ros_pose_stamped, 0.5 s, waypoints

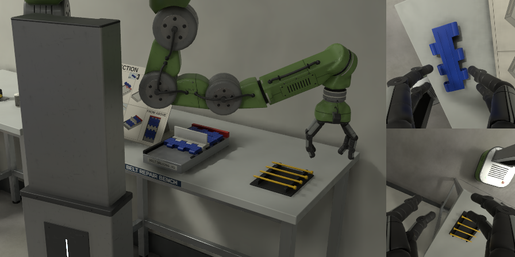R 225 -592 230, 0 0 -100, -29 96 0, 87, tips 18 -59 147, 18 44 146, -18 38 146, -18 -37 147. L 495 389 52, 0 0 -100, 86 -51 0, 61, tips 18 38 147, 18 -39 147, -18 -46 147, -18 59 147. Base. Camera -1158 -752 795, 87 35 -35, 38 -92 1
right_pose: {position: {x: 0.2250, y: -0.5917, z: 0.2295}, orientation: {x: 0.145, y: -0.989, z: -0.001, w: 0.001}}
right_gripper: {position: 0.0869}
right_thumb: {thumb_x: 0.0184, thumb_y: -0.0587, thumb_z: 0.1468}
right_index: {index_x: 0.0184, index_y: 0.0442, index_z: 0.1465}
right_middle: {middle_x: -0.0184, middle_y: 0.0381, middle_z: 0.1464}
right_ring: {ring_x: -0.0184, ring_y: -0.0373, ring_z: 0.1471}
left_pose: {position: {x: 0.4946, y: 0.3895, z: 0.0525}, orientation: {x: 0.868, y: 0.497, z: 0.000, w: 0.000}}
left_gripper: {position: 0.0612}
left_thumb: {thumb_x: 0.0181, thumb_y: 0.0381, thumb_z: 0.1469}
left_index: {index_x: 0.0184, index_y: -0.0391, index_z: 0.1471}
left_middle: {middle_x: -0.0184, middle_y: -0.0460, middle_z: 0.1467}
left_ring: {ring_x: -0.0184, ring_y: 0.0586, ring_z: 0.1470}
base: {forward: 0.0000, left: 0.0000, turn_left: 0.000}

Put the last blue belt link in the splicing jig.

right_pose: {position: {x: 0.2251, y: -0.5916, z: 0.2297}, orientation: {x: 0.145, y: -0.989, z: -0.001, w: 0.001}}
right_gripper: {position: 0.0864}
right_thumb: {thumb_x: 0.0184, thumb_y: -0.0588, thumb_z: 0.1467}
right_index: {index_x: 0.0184, index_y: 0.0441, index_z: 0.1460}
right_middle: {middle_x: -0.0184, middle_y: 0.0380, middle_z: 0.1463}
left_pose: {position: {x: 0.4944, y: 0.3886, z: 0.0187}, orientation: {x: 0.868, y: 0.497, z: 0.004, w: -0.001}}
left_gripper: {position: 0.0608}
left_thumb: {thumb_x: 0.0181, thumb_y: 0.0380, thumb_z: 0.1471}
left_index: {index_x: 0.0184, index_y: -0.0393, index_z: 0.1473}
left_middle: {middle_x: -0.0184, middle_y: -0.0461, middle_z: 0.1468}
left_ring: {ring_x: -0.0184, ring_y: 0.0589, ring_z: 0.1470}
base: {forward: 0.0001, left: 0.0000, turn_left: 0.000}
